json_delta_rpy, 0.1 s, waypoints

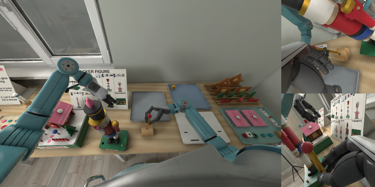R 322 -129 133, -51 80 -31, 84 54 0, 6, tips 16 34 124, 24 56 125, 7 56 126. L 452 55 228, 22 -27 -94, 78 63 0, 36, tips 15 -22 124, 24 -72 125, 6 -72 125. Base. Head -16 48. Camera 111 -22 623, 64 -18 -74, -28 -96 0

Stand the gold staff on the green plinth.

{"right": {"position": {"x": 7.1, "y": 10.2, "z": 14.1}, "rotation": {"roll": 0.2, "pitch": 0.1, "yaw": 0.0}, "grip": 0.00, "thumb": {"thumb_x": 1.3, "thumb_y": 12.1, "thumb_z": -3.5}, "index": {"index_x": -1.1, "index_y": -5.0, "index_z": -1.9}, "middle": {"middle_x": -0.6, "middle_y": -6.9, "middle_z": -3.1}}, "left": {"position": {"x": -0.7, "y": 0.7, "z": -0.2}, "rotation": {"roll": 0.2, "pitch": 0.0, "yaw": 0.4}, "thumb": {"thumb_x": -0.2, "thumb_y": 0.5, "thumb_z": 0.0}, "index": {"index_x": 0.0, "index_y": -0.1, "index_z": 0.0}, "middle": {"middle_x": 0.0, "middle_y": -0.1, "middle_z": 0.0}}, "base": {"forward": -0.2, "left": -0.7, "turn_left": 0.0}, "head": {"pan": 0.7, "tilt": -0.4}}
